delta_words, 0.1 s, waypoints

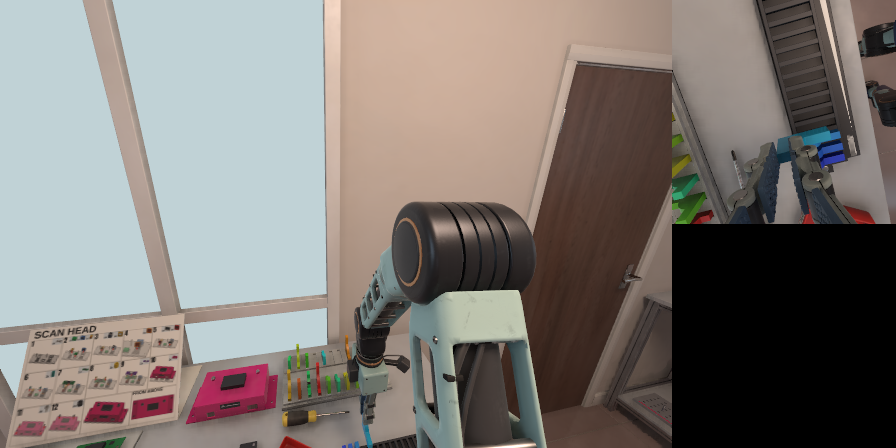R 79 627 424, 0 100 1, 18 1 -98, 13. Base. Camera 758, 0 28 96, 100 0 0

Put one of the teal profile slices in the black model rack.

R left 4 down 22 near 21 tipnear 1 close 5 B501501500
